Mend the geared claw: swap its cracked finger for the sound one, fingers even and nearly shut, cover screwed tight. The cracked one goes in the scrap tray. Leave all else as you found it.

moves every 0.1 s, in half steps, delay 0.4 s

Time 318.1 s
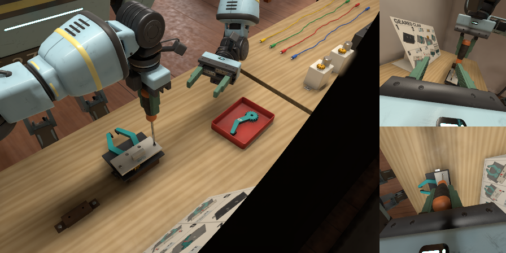C548 R477626376501600499570499429029e418581327 L509624392453500412412500547066e533561484

R499510502500516500500
hold
hold
hold
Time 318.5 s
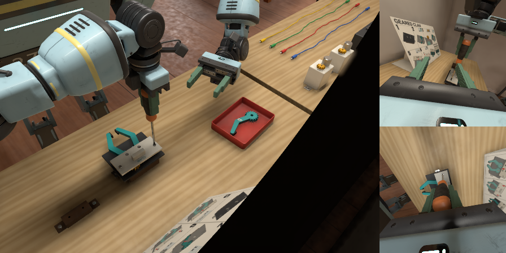C548 R477626376501600499562499421029e418581327 L509624392453500412412500547066e533561484

R500510500502512501500
R500510500502522501500
R502510501502526501500
R503510499502524501500
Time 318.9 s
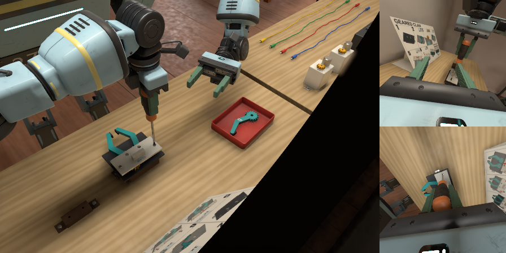C548 R477626376501600499557498418029e418581328 L509624392453500412412500547066e533561484

R503510499502516501500
hold
hold
R500510500501518498500
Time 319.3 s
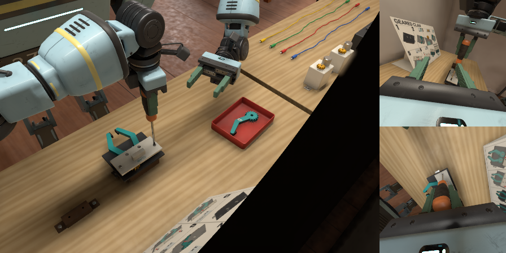C548 R477626376500600499548499412029e418581328 L509624392453500412412500547066e533561484

R498510499501532498500
R502510501500538500500
R500510500500536500500
R500510500500524500500
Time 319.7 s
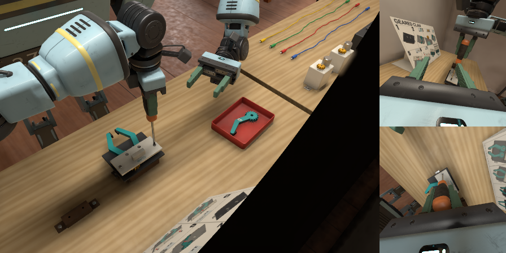C548 R478626376500600499542500409029e418581328 L509624392453500412412500547066e533561484

hold
hold
R500510500500518500500
R500510500500532500500
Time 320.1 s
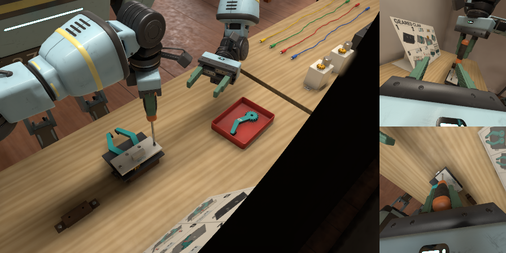C548 R477626376500600499521499402029e418581328 L509624392453500412412500547066e533561484

R502510501500538500500
R501512503500536500500
R502512501500524500500
hold
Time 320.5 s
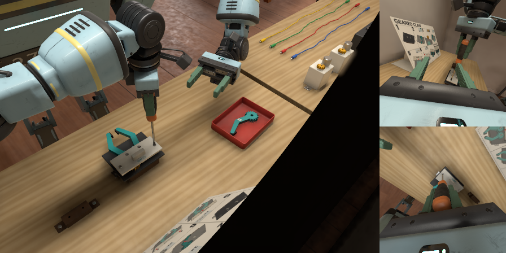C548 R477626376500600499513499401029e418581328 L509624392453500412412500547066e533561484

hold
R500512500
R499512497503506499500
R503510499502518501500
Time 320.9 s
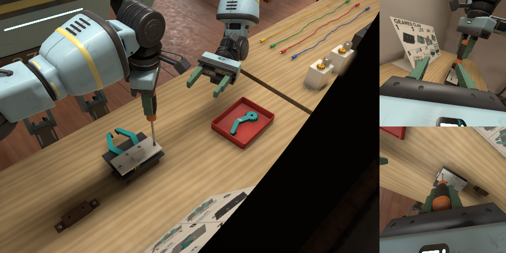C548 R477626376500600499492499400029e418581328 L509624392453500412412500547066e533561484

R501510503500532500500
R501510503500538500500
R499510502501536498500
R499510497503524499500
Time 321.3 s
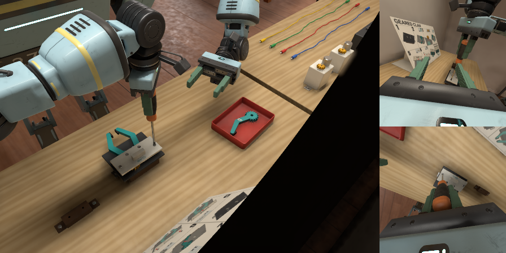C548 R477626376500600499491499400029e418581328 L509624392453500412412500547066e533561484

R503510499502512501500
hold
hold
R502506501
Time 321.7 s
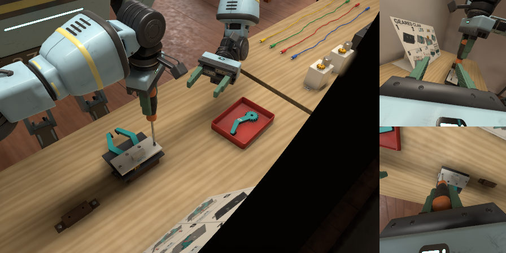C548 R477626376500600499469499405029e418581328 L509624392453500412412500547066e533561484

R502500501
R502496501
R499492502
R499488502
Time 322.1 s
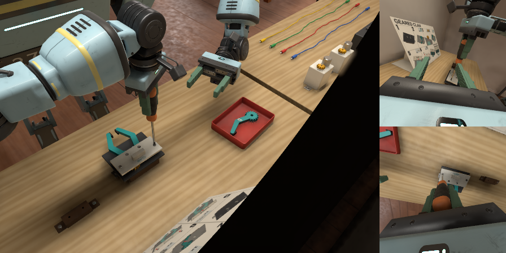C548 R478626376499600499465499406029e418581328 L509624392453500412412500547066e533561484

R499484502
hold
hold
hold
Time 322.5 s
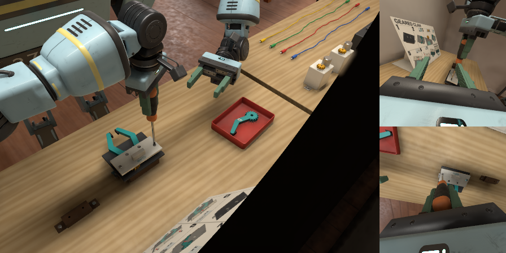C548 R478626376499600499465499406029e418581328 L509624391453500412412500547066e533561484

hold
hold
R498490499500482500500
R498480499500460500500
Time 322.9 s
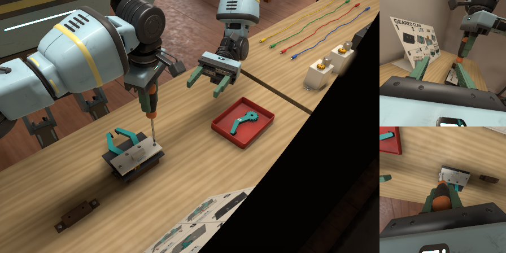C548 R478624376500600499464499407029e418580328 L509624392453500412412500547066e533561484

R498476499500438500500
R498478499500422500500e496472499
R497486497500414500500
R494494492500412500500
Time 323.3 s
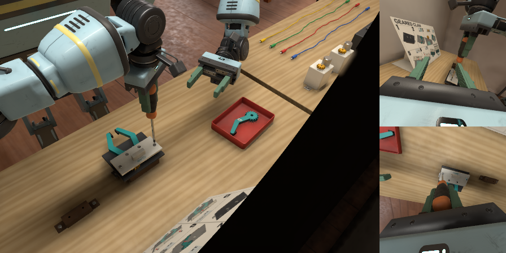C548 R477624376500600499469499405029e418580328 L509624392453500412412500547066e533561484

R487500489500412500500
R484500484500412500500
R479500481500412500500
R478500476500412500500
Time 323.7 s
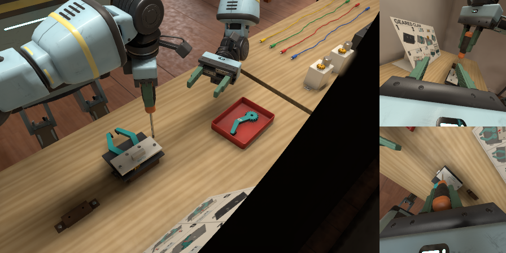C548 R477619376500600499523499403029e418575328 L509624392453500412412500547066e533561484

R476502476499410502500
R473502472499412502500
R469502471500412500500
R467500471500410500500
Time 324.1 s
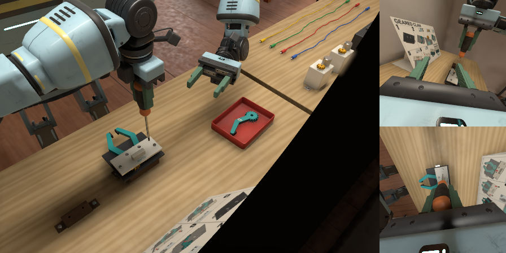C548 R474619373501600500577499437029e415576324 L509624392453500412412500547066e533561484

R469498471499412502500e466482474
R471498472499412502500e464472476
R475496473501412503500
R474498475502412501500
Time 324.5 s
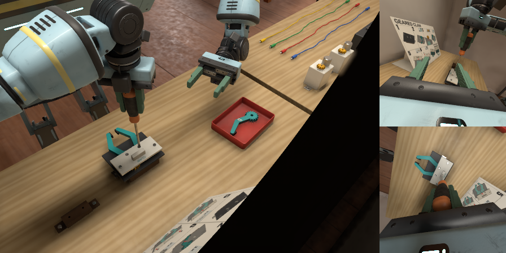C548 R469620368501600500599499489029e409578319 L509624392453500412412500547066e533561484

R477502480500412500500
R483500482500410500500
R489500488499410502500
R494502494499412502500
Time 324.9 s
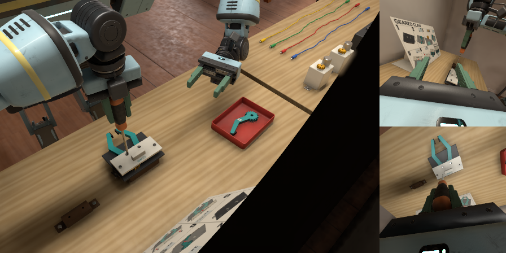C548 R462619361500600500580500559029e402575314 L509624392453500412412500547066e533561484

R497510497500412500500
R498518499500416500500
R498524499500430500500
R497522501500448500500
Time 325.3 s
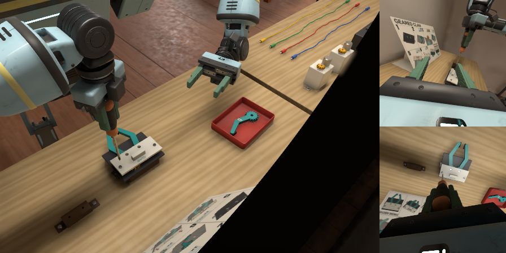C548 R457619357500600501527500596029e397577311 L509624392453500412412500547066e533561484

R499512502500472500500
hold
R500500500
hold
